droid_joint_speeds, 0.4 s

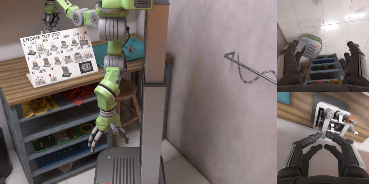R joints 42 45 21 54 55 -141 -37, 540 -604 1030, 13 -11 -98, 64 77 0, 10, tips 20 -11 144, 18 15 147, -18 11 146, -18 -9 146. L joints 87 -64 96 75 129 137 -117, 96 468 924, 0 0 -100, 93 37 0, 126, tips 18 74 147, 18 -74 147, -18 -74 147, -18 74 147. Torso joints 731. Base. Camera 22 1412 1782, -4 -84 -54, -100 3 2

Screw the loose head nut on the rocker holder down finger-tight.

[0.08, 0.21, -0.33, 0.10, 0.54, -0.26, -1.70, 0.96, 0.000, 0.000, 0.000, 0.000, 0.000, 0.000, 0.000, 0.000, 0.000, 0.000, 0.000, 0.000, 0.00, 0.00, -0.01, -0.01, 0.01, -0.02, 0.01, 0.00, 0.000, 0.000, 0.000, 0.000, 0.000, 0.000, 0.000, 0.000, 0.000, 0.000, 0.000, 0.000, 0.003, 0.000, 0.000, 0.000]
